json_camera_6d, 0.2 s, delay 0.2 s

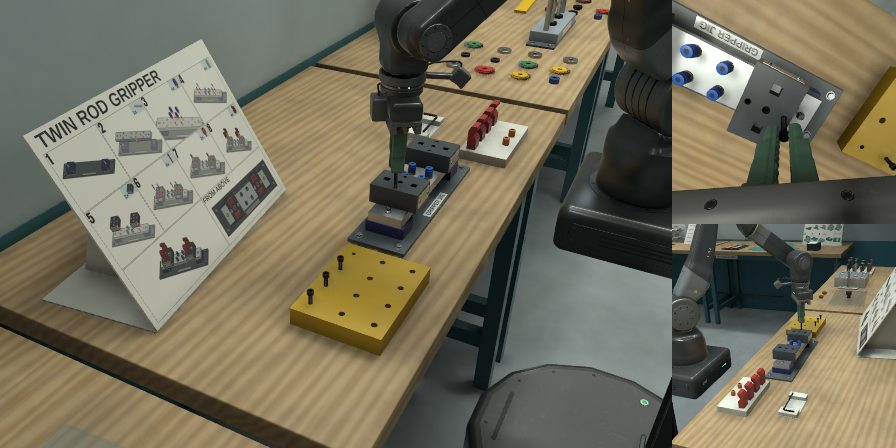R 96 -98 1076, -1 85 53, 8 53 -84, 8. Base. Camera 616, 1 -85 -53
{"arm": {"position": [0.096, -0.098, 1.076], "rotation": [0.996, -0.034, 0.077, 0.083, 0.532, -0.843], "gripper": 0.008}, "base": [0.000, 0.000, 0.000]}

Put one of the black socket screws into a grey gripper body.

{"arm": {"position": [0.096, -0.082, 1.087], "rotation": [0.996, -0.034, 0.077, 0.083, 0.532, -0.843], "gripper": 0.000}, "base": [0.000, 0.000, 0.000]}
